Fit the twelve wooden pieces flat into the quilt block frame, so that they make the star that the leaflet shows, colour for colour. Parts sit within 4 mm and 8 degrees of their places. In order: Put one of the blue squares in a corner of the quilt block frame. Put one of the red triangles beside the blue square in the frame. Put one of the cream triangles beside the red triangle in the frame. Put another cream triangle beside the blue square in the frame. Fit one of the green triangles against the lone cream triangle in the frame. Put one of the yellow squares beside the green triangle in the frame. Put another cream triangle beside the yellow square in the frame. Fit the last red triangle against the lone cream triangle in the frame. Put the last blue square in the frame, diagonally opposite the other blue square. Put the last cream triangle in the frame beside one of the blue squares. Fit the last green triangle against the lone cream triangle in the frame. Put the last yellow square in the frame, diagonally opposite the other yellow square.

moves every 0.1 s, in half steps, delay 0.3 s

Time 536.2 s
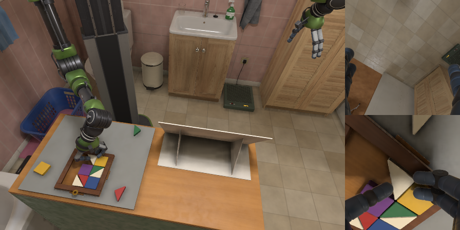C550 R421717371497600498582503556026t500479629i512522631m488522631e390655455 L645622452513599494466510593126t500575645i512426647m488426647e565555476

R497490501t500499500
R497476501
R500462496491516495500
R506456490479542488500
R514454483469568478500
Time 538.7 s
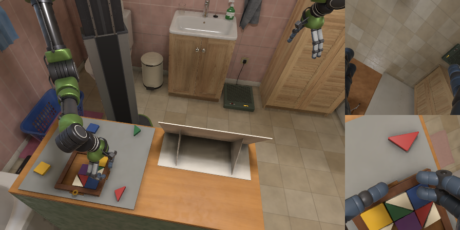C550 R443703346513595472447483417034t500474629i512525631m488525631e395644429 L645622452513599494466510593126t500575645i512426647m488426647e565555476

R531504465525616500500
R528502467516610500500
R524500470509598500500
R518500476504576500500
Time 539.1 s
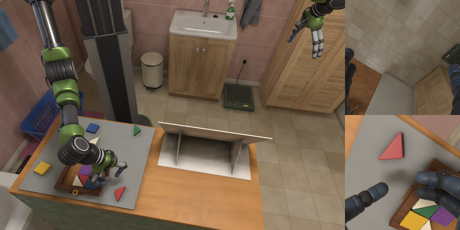C550 R448705341503600492407500463034t500474629i512525631m488525631e399635419 L645622452513599494466510593126t500575645i512426647m488426647e565555476

R514498483502554501500
R508498491500534500500
hold
hold
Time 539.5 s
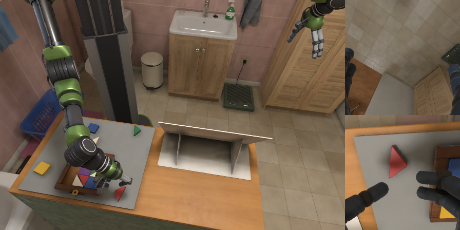C550 R452706336500600500401500513034t500474629i512525631m488525631e402633417 L645622452513599494466510593126t500575645i512426647m488426647e565555476

hold
hold
hold
hold
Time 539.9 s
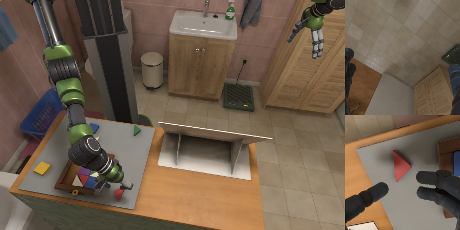C550 R454706334500600500405499532034t500474629i512525631m488525631e402633418 L645622452513599494466510593126t500575645i512426647m488426647e565555476

hold
R496498502
hold
R495498504
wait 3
L494498503
R497508501e505500491 L494508503e501524498
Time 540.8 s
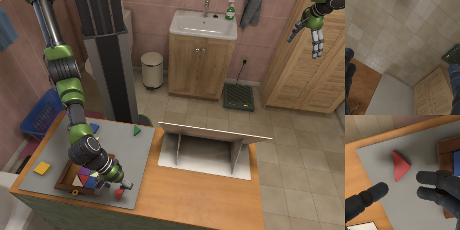C550 R454706334500600500405499532034t500474629i512525631m488525631e402634418 L645622452513599494466510593126t500575645i512426647m488426647e565555476

R497522501e505516491 L494522503e501538498
R497536501e505530491 L493536505e499548497
R497538501e504536493 L494538503e499552497
R496528502e503526495 L494526503e499540497
Re503512495
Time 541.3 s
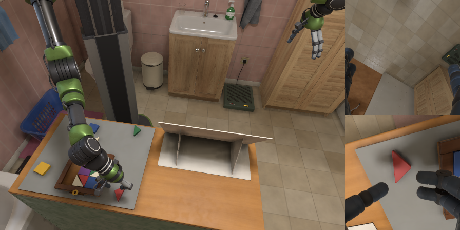C550 R454707334500600500405499532034t500474629i512525631m488525631e402635418 L645623452513599494466510593126t500575645i512426647m488426647e565557476

hold
hold
hold
R499498502 L491498504
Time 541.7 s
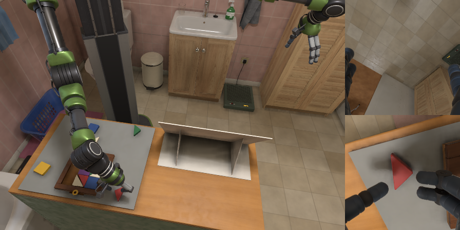C550 R454712334499600500405499532034t500474629i512525631m488525631e402640418 L646628452513599494466510593126t500575645i512426647m488426647e565562476

hold
R499502502500502500500
R500514500500504500500
R500526500500506500500
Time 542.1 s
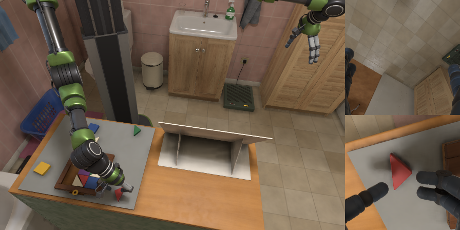C550 R453713334500600500405499532034t500474629i512525631m488525631e402640418 L645628452513599494466510593126t500575645i512426647m488426647e565562476

R500532500
R497534501
R496528502
R496520502
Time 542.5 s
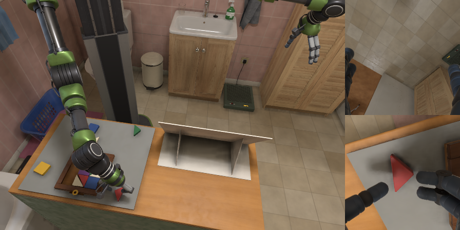C550 R454714334499600500406499534034t500474629i512525631m488525631e403639417 L645628452513599494466510593126t500575645i512426647m488426647e565562476

R496512502
hold
hold
hold
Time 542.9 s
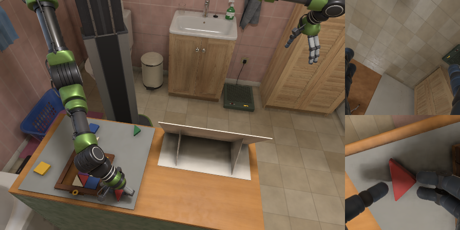C550 R454720334499600500406499535034t500474629i512525631m488525631e404638416 L645628452513599494466510593126t500575645i512426647m488426647e565562476

hold
Rt500505500i500495499m500494499
hold
Rt500505500i500495500
Rt500505500i500495500m500495500
